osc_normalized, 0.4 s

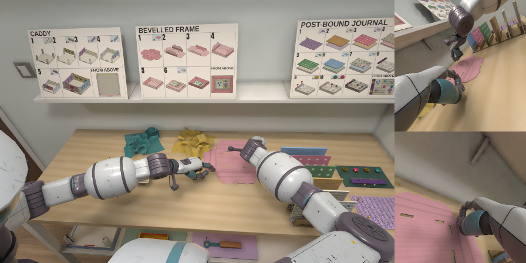R 841 -401 818, 22 -9 -97, 90 -35 24, 0, tips 44 96 117, 40 136 149, 7 50 80. L 672 -131 821, 18 -18 -97, -67 70 -25, 0, tips 45 -96 117, 40 -136 150, 8 -50 80. Base. Camera 35 -251 1653, 75 13 -65, 13 -99 -5

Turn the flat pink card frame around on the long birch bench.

[-0.022, 0.007, -0.161, 0.000, 0.000, 0.000, 1.00, 0.000, 0.000, 0.000, 0.000, 0.000, 0.000, 0.000, 0.000, 0.000, 0.014, -0.018, -0.172, 0.000, 0.000, 0.000, 1.00, 0.000, 0.000, 0.000, 0.000, 0.000, 0.000, 0.000, 0.000, 0.000, 0.000, 0.000, 0.000]
